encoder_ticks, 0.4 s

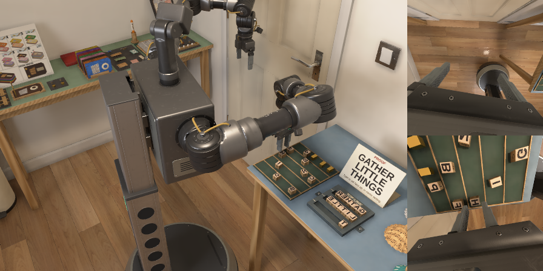R joints 97 1 -110 92 -70 6 76, 492 -19 57, 0 0 -100, -97 -26 0, 31. L joints 124 48 -121 93 -84 22 130, 524 426 225, 0 0 -100, 0 -100 0, 110. Torso joints 679. Base. Camera -189 -1001 1070, 25 73 -63, 93 -36 -4
3154,2059,800,3098,1246,2121,2914,31,3457,2596,666,3110,1095,2293,3530,110,679,0,0,2048

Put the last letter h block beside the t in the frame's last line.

3139,2057,792,3089,1254,2108,2907,31,3457,2596,666,3109,1095,2293,3529,110,679,0,0,2048
